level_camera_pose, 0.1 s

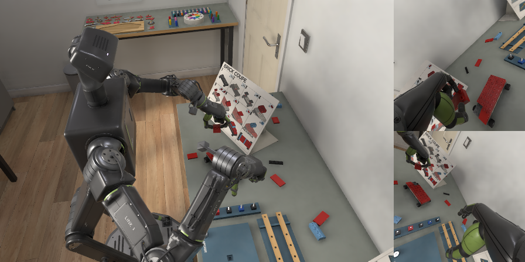R 108 736 564, 0 100 1, 67 0 74, 84, tips 15 -3 124, 24 96 126, 6 97 126, -10 40 66, -22 39 59. L 41 847 935, 2 100 0, -100 2 1, 16, tips 17 -25 107, 17 -67 108, 6 -45 63, -10 -43 56, -22 -41 51. Base. Camera 1061, -3 68 74, 100 5 0
R527684391500600501567500574084t500500500i500500500m500500500r500500500l500500500 L510712484502600500400502501016t500500500i500500500m500500500r500500500l500500500 B500500500

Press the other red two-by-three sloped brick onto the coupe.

R527684391500600501567500574085i500501500l501500500 L512721487502600500401502485001t501490497i501510496l501501501
